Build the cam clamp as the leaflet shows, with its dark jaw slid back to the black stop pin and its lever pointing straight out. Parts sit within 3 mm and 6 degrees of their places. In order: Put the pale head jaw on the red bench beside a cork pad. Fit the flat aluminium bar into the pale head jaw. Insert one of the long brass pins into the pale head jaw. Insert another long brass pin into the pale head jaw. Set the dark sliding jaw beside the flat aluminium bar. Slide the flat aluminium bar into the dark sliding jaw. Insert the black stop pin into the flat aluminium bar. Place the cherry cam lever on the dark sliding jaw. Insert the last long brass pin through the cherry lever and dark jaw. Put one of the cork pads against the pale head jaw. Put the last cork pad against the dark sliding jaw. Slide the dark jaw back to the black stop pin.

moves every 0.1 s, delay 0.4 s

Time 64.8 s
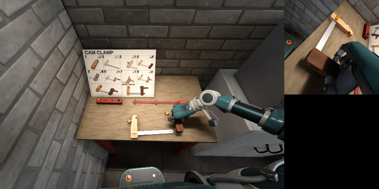C555 R552658315500600500400500492019t517523607i517569608m507545562r490543556l478542550e621578262 E495555

R499503499
hold
hold
hold
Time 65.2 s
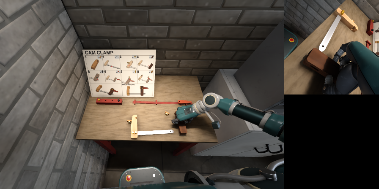C555 R557664315500600499400500492019t517523607i517569608m507545562r490543556l478542550e621578261 E495555

hold
hold
R499498500
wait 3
R498502497503500500500
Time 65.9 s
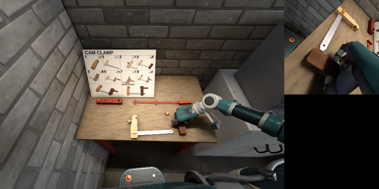C555 R557665315501600499400501492019t517523607i517569608m507545562r490543556l478542550e620579261 E495555

R497505497505500501500
R497506497
R499505498
R499504499
